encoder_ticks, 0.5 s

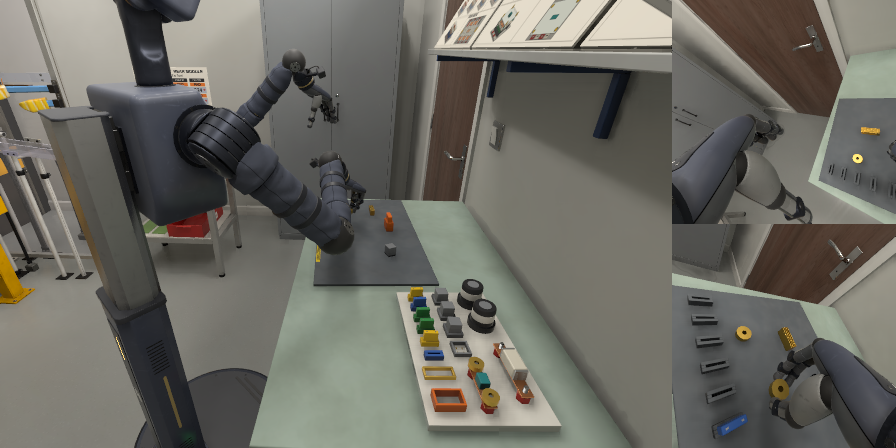R joints 37 19 -45 98 12 -86 48, 583 -95 64, 0 0 -100, 100 -7 0, 20, tips 15 27 124, 24 62 126, 6 61 125, -10 41 57, -21 41 52. L joints 71 10 -39 91 30 -111 41, 615 70 340, 0 0 -100, -100 0 0, 96, tips 15 12 123, 21 -106 124, 4 -106 125, -13 -107 122, -28 -104 102. Torso joints 790. Base. Camera -260 -823 572, 65 61 -45, 69 -73 0
2472,2260,1535,3158,2182,1067,2598,20,15,27,124,24,62,126,6,61,125,-10,41,57,-21,41,52,2861,2166,1609,3079,2391,785,2517,96,15,12,123,21,-106,124,4,-106,125,-13,-107,122,-28,-104,102,790,0,0,2048

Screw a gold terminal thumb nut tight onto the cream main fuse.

2420,2379,1598,3256,2221,1049,2616,5,16,38,122,23,54,124,6,59,123,-10,42,56,-22,42,51,2862,2166,1610,3079,2392,784,2517,96,15,12,123,21,-106,124,4,-106,125,-13,-107,122,-28,-104,102,789,0,0,2048
